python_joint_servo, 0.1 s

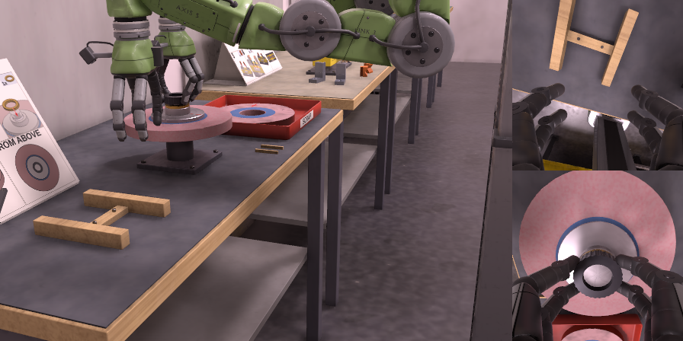R joints -20 50 3 64 110 159 129, 621 1 159, 0 0 -100, 100 2 0, 41, tips 18 -28 146, 18 29 146, -18 29 146, -18 -28 146. L joints 17 -5 91 27 118 150 -152, 514 326 180, 0 0 -100, 29 -96 0, 80, tips 18 48 147, 18 -48 147, -18 -48 147, -18 48 147. Torso joints 750. Base. Camera -48 1185 439, 35 -88 -33, -93 -37 -2
right.servo_j([-0.353, 0.875, 0.049, 1.117, 1.922, 2.777, 2.254])
right.gripper.move(0.041)
right.move_thumb(0.018, -0.028, 0.146)
right.move_index(0.018, 0.029, 0.146)
right.move_middle(-0.018, 0.029, 0.146)
right.move_ring(-0.018, -0.028, 0.146)
left.servo_j([0.291, -0.085, 1.594, 0.475, 2.063, 2.621, -2.647])
left.gripper.move(0.080)
left.move_thumb(0.018, 0.048, 0.147)
left.move_index(0.018, -0.048, 0.147)
left.move_middle(-0.018, -0.048, 0.147)
left.move_ring(-0.018, 0.048, 0.147)
torso.move(0.750)
base.move(0.000, 0.000, 0.000)

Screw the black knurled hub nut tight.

right.servo_j([-0.354, 0.875, 0.049, 1.117, 1.922, 2.778, 2.258])
right.gripper.move(0.025)
right.move_thumb(0.018, -0.025, 0.145)
right.move_index(0.018, 0.025, 0.145)
right.move_middle(-0.018, 0.025, 0.145)
right.move_ring(-0.018, -0.024, 0.145)
left.gripper.move(0.079)
left.move_index(0.018, -0.047, 0.147)
left.move_ring(-0.018, 0.047, 0.147)
